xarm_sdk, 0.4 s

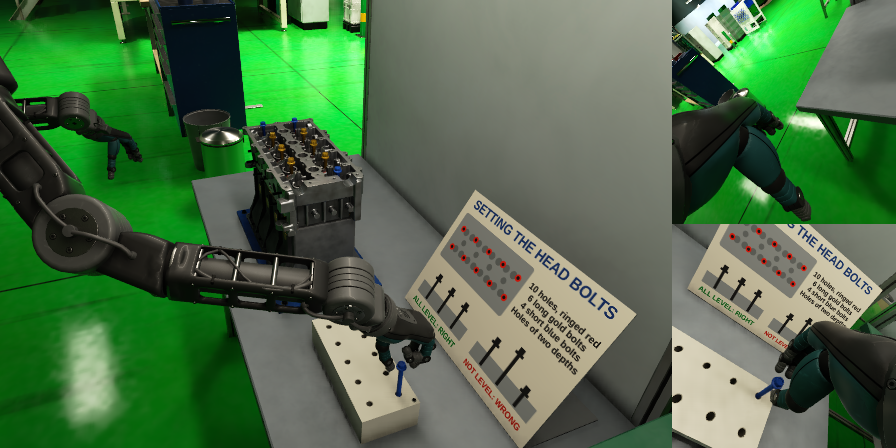R 137 -891 146, 0 0 -100, 64 -77 0, 23, tips 15 28 124, 24 66 125, 6 67 125, -10 40 66. L 576 -4 163, 0 0 -100, -100 0 0, 96, tips 15 12 123, 21 -106 124, 4 -106 125, -13 -107 122. Camera -445 -968 782, 80 26 -54, 31 -95 0
right.set_servo_cartesian([137.3, -891.3, 145.6, -179.9, -0.2, 40.0])
right.set_gripper_position(205)
right.move_thumb(15.2, 28.0, 124.2)
right.move_index(23.9, 65.9, 125.4)
right.move_middle(6.0, 66.5, 125.0)
right.move_ring(-9.9, 40.0, 66.0)
left.set_servo_cartesian([576.0, -3.9, 163.3, -180.0, 0.0, -90.0])
left.set_gripper_position(850)
left.move_thumb(15.0, 12.0, 123.1)
left.move_index(21.1, -105.6, 124.2)
left.move_middle(4.0, -106.2, 125.3)
left.move_ring(-12.6, -106.9, 121.5)

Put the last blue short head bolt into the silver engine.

right.set_servo_cartesian([137.1, -891.2, 138.4, -180.0, -0.1, 40.0])
right.set_gripper_position(208)
right.move_thumb(15.3, 27.8, 124.3)
right.move_index(23.9, 66.4, 125.4)
right.move_middle(6.0, 67.2, 125.0)
right.move_ring(-9.9, 40.0, 66.1)
left.set_servo_cartesian([576.0, -4.1, 163.3, -180.0, 0.0, -90.0])
